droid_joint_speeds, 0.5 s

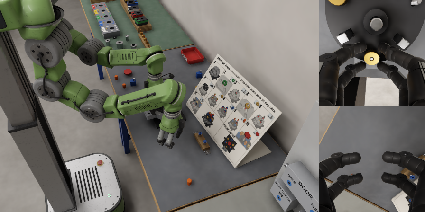R joints 30 -12 58 72 108 162 37, 425 -399 123, 0 0 -100, 76 65 0, 29, tips 18 -23 130, 18 23 131, -18 23 131, -18 -23 130. L joints -43 14 43 49 129 135 -94, 450 -150 100, 0 0 -100, 5 -100 0, 17, tips 18 17 147, 18 -16 146, -18 -17 147, -18 18 147. Torso joints 797. Base. Camera 135 -1057 1012, 25 67 -70, 94 -35 -1

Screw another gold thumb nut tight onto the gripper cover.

[0.00, 0.00, 0.00, 0.00, 0.00, 0.00, 0.00, 0.77, 0.000, 0.000, 0.000, 0.000, 0.000, 0.000, 0.000, 0.000, 0.000, 0.000, 0.000, 0.000, 0.00, 0.11, -0.29, 0.26, -0.11, 0.15, 1.84, 0.86, 0.000, 0.000, 0.000, 0.000, 0.000, 0.000, 0.000, 0.000, 0.000, 0.000, 0.000, 0.000, 0.000, 0.000, 0.000, 0.000]
